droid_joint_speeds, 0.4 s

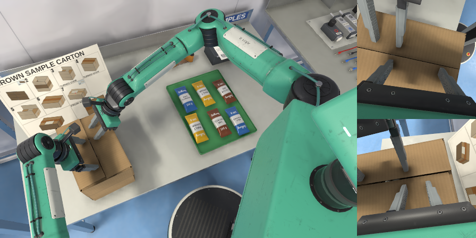R joints 77 36 -98 96 69 -38 13, 667 -62 209, 37 50 -78, 80 -60 0, 40. L joints 66 19 -70 70 92 -87 -78, 641 26 213, -27 -38 -88, -82 57 0, 100. Torso joints 782. Base. Camera 296 197 1051, 11 -45 -88, -92 -38 7

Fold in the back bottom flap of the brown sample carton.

[0.00, 0.00, 0.00, 0.00, 0.00, 0.00, 0.00, 0.63, 0.24, -0.15, -0.47, 0.37, -0.69, -0.10, 1.07, 0.09, -0.001, 0.000, 0.000, 0.000]
